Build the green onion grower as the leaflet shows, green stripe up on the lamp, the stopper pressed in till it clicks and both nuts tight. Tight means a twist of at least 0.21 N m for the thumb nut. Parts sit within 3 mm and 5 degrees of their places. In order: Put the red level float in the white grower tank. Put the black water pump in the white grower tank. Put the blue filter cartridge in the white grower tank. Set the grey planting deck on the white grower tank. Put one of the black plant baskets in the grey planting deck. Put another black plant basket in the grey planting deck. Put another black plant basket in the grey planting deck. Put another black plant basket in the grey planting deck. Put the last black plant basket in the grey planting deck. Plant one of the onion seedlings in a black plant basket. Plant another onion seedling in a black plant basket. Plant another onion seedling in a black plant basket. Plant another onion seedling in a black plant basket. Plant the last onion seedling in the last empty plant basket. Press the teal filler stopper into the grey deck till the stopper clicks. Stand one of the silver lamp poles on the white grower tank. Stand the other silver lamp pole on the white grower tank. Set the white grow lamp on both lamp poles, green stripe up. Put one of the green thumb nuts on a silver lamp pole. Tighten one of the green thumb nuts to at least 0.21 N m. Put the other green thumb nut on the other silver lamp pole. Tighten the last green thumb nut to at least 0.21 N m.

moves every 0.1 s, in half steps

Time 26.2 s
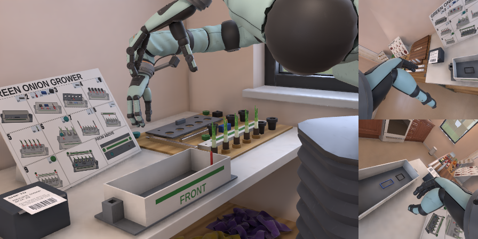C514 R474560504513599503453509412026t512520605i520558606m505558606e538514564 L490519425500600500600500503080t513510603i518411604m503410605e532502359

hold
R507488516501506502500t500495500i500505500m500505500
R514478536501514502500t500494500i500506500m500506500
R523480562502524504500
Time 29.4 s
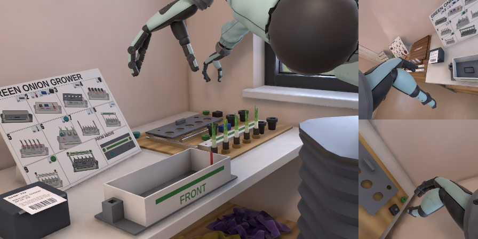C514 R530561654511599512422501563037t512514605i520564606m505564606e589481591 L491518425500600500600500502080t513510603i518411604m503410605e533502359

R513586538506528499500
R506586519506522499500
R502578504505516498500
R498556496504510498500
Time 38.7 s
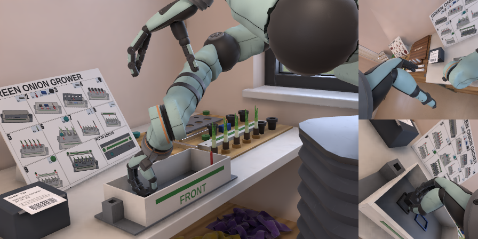C514 R475591463513598515425500566023t512521605i520556605m505556605e523520502 L490519425500600500600500502080t513510603i518411604m503410605e533502359

R507510497501500502500
R506514499
R505516502
hold
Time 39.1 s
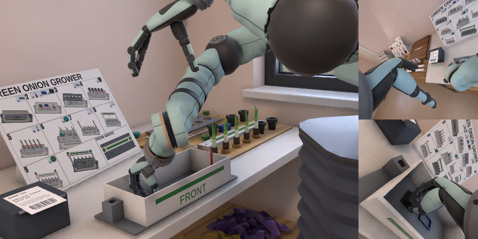C514 R476595463512598515425499566023t512521605i520556605m505556605e524522501 L490519425500600500600500502080t513510603i518411604m503410605e533502359

R503500501
hold
hold
R501496502
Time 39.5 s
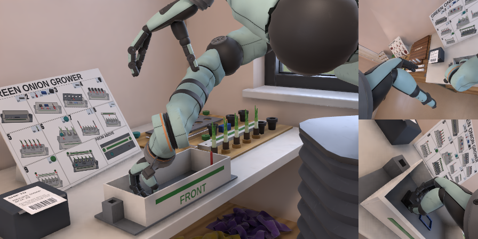C514 R476595463512598515425499566023t512521605i520556605m505556605e524522500 L491519425500600500600500502080t513510603i518411604m503410605e533502359

hold
Rt501518495m500493498
hold
hold
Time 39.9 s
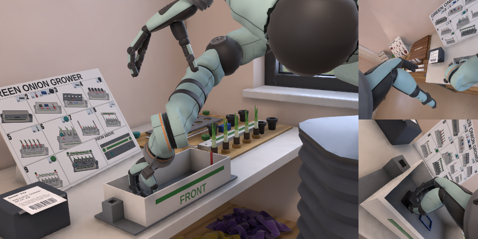C514 R475595463512598515425499566023t512521605i520556605m505557606e524522501 L490519425500600500600500502080t513510603i518411604m503410605e533502359

Rt501513497i499494499m500495498
Rt500504499i500498499m500498499
R503498501t500499500i500501500m500501500
Rt500498500i500501500
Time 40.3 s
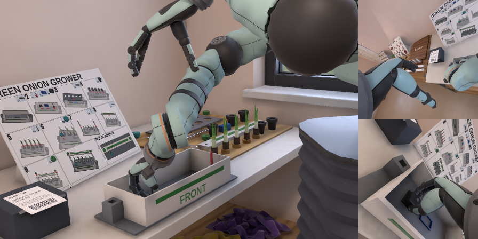C514 R475595463512598515425499566026t512519605i520557605m506558606e524522500 L490519425500600500600500502080t513510603i518411604m503410605e533502358

Rt500498500i500502500m500502500
Rt500498500i500502500m500502500
Rt501494500i500506500m500507500
Rt501495500i500506500
Rt501497500
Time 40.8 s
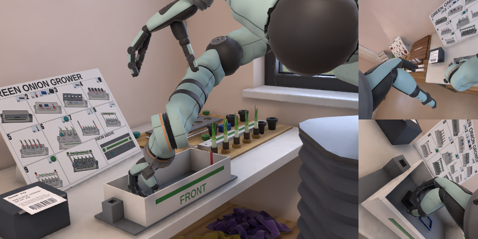C514 R475595463512598515425499566037t513514605i520563605m506564606e524522500 L490519425500600500600500502080t513510603i518411604m503410605e533502359

hold
R503492503
R503472503499500498500
R502450504497498493500t500498500i500503500m500502500
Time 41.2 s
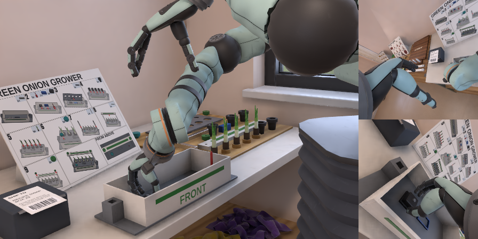C514 R476591463513598515424500565039t513514605i520564605m506565606e524521502 L490519425500600500600500502080t513510603i518411604m503410605e533502359

R501434506496498480500t500493500i500507500m500506500
R500424509493496470500
R500426511489494465500
R503434516486494464500t500498500
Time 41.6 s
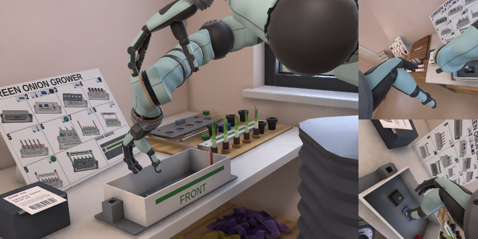C514 R476576464534594509424521562051t513507605i521571605m506571606e520513507 L490519425500600500600500502080t513510603i518411604m503410605e533502358

R506446524487494466500
R508456529485494467500
R512466536483494466500
R514474542481492467500
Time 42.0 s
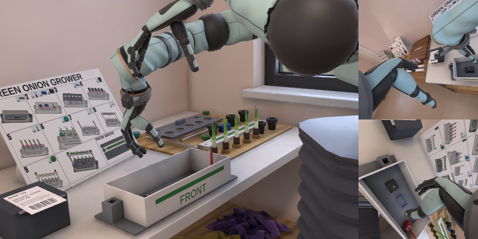C514 R478567471556583501430547554052t513507605i521571605m506571606e519508515 L490519425500600500600500502080t513510603i518411604m503410605e533502358

R518482547478492470500
R521488552477492473500
R522496560475492474500
R523502566472492477500
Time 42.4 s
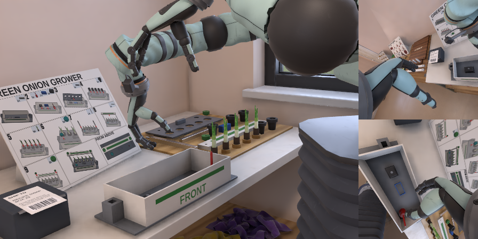C514 R483566482572569491439569538052t513507605i521571605m506571606e520510528 L490519425500600500600500502080t513510603i518411604m503410605e533502358

R524506568471492478500
R526508569470492481500
R528510573467492484500
R530508577466492487500
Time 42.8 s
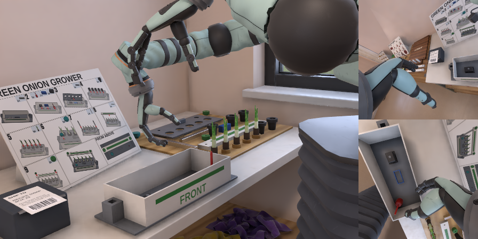C514 R489567498581555480447583515052t513507605i521571605m506571606e526515545 L490519425500600500600500502080t513510603i518411604m503410605e533502358

R530508578465494491500
R531508580465494496500
R534508581464494498500e555532561
R536510582464494503500
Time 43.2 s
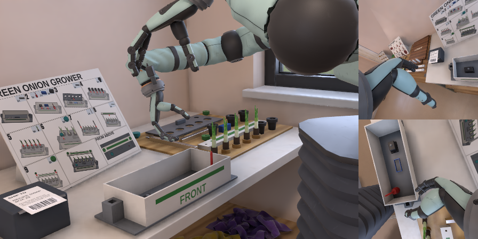C514 R496569515583547470448585489052t513507605i521571605m506571606e538522561 L490519425500600500600500502080t513510603i518411604m503410605e533502358

R537510584466494508500
R539508588467496515500
R541508587470496520500
R542508589474496525500
